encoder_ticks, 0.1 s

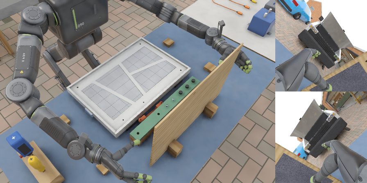R joints 73 45 -76 55 -154 -18 -39, 753 -298 180, 50 87 0, 87 -50 0, 96, tips 15 -18 120, 21 111 122, 4 111 122, -13 111 119, -29 109 99. L joints 57 37 -36 56 132 -20 8, 751 297 180, 50 -86 0, -86 -50 0, 96, tips 15 17 121, 21 -111 122, 4 -111 123, -12 -111 119, -28 -109 99. Torso joints 225. Base. Camera 925 -498 904, -42 43 -80, 71 70 0
2882,2560,1182,2670,294,1841,1606,96,15,-18,120,21,111,122,4,111,122,-13,111,119,-29,109,99,2693,2473,1639,2688,3553,1819,2141,96,15,17,121,21,-111,122,4,-111,123,-12,-111,119,-28,-109,99,225,0,0,2048

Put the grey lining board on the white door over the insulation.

2879,2558,1186,2674,295,1846,1601,96,15,-15,122,21,107,123,4,109,124,-13,109,120,-28,105,102,2694,2472,1635,2693,3550,1825,2145,96,15,13,123,21,-107,123,4,-108,124,-12,-109,121,-28,-107,101,225,0,0,2048
